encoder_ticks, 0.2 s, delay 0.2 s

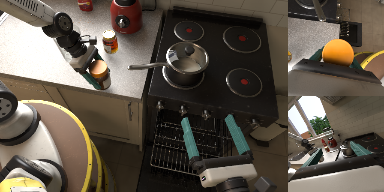R joints 63 27 25 96 62 91 62, 560 -310 952, 42 91 -7, 90 -42 -14, 110. L joints 15 2 8 141 34 25 90, 445 117 734, 27 -36 -89, -79 -61 0, 78. Camera 301 -398 1434, 29 43 -86, 84 -55 1
2767,2354,2331,3144,2756,3087,2757,110,2220,2076,2142,3654,2435,2338,3070,78

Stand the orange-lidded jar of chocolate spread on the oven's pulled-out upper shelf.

2767,2354,2331,3144,2756,3087,2757,110,2109,2100,2214,3620,2346,2313,3264,68
